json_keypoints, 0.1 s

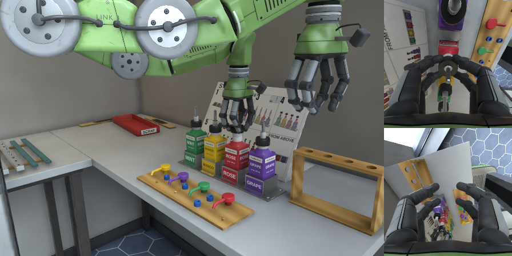R 472 -339 1100, 0 0 -100, -100 10 0, 32, tips 18 -24 146, 18 24 146, -18 24 146, -18 -24 147. L 550 -21 974, -1 1 -100, -98 -19 1, 15, tips 19 15 146, 18 -16 146, -18 -17 145, -18 17 145. Base. Camera -41 -700 1220, 51 82 -27, 84 -54 -3
{"right": {"points": [471.7, -338.6, 1219.8, 497.7, -341.3, 1099.8, 446.1, -336.3, 1099.7], "thumb": [18.1, -23.7, 146.3], "index": [18.4, 24.1, 146.1], "middle": [-18.4, 23.6, 146.1], "ring": [-18.4, -23.6, 146.9]}, "left": {"points": [550.7, -21.9, 1094.3, 532.8, -24.6, 974.4, 567.1, -17.8, 974.2], "thumb": [19.3, 15.1, 145.6], "index": [18.4, -15.9, 145.5], "middle": [-18.4, -16.5, 145.2], "ring": [-18.4, 16.7, 145.5]}, "base": [0.0, 0.0, 0.000]}

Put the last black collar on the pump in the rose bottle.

{"right": {"points": [471.6, -338.7, 1219.7, 497.7, -341.4, 1099.8, 445.9, -336.4, 1099.7], "thumb": [18.1, -23.6, 146.3], "index": [18.4, 24.7, 146.1], "middle": [-18.4, 23.4, 146.0], "ring": [-18.4, -23.5, 146.7]}, "left": {"points": [550.2, -21.6, 1083.5, 540.5, -20.8, 963.5, 560.5, -21.3, 963.5], "thumb": [18.3, 4.1, 140.6], "index": [19.4, 0.1, 138.5], "middle": [-17.4, -1.5, 139.1], "ring": [-17.4, 0.7, 138.5]}, "base": [0.1, 0.1, 0.000]}
